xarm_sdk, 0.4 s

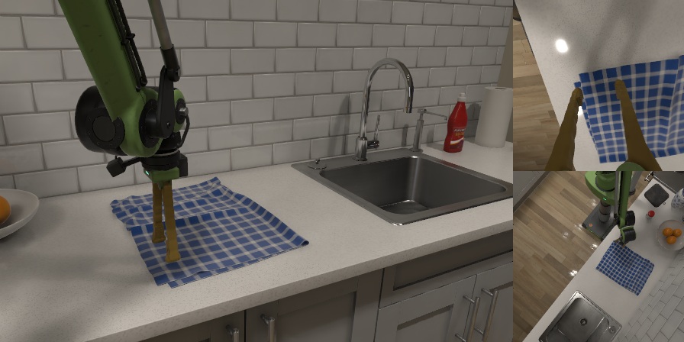R 403 423 966, 0 1 -100, -8 100 1, 65. Camera 251 -263 1352, 42 85 -33, 90 -44 1
arm.set_servo_cartesian([403.2, 423.1, 966.2, 179.6, -0.2, -175.3])
arm.set_gripper_position(578)

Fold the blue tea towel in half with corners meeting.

arm.set_servo_cartesian([403.9, 418.9, 965.6, 180.2, 0.1, -175.4])
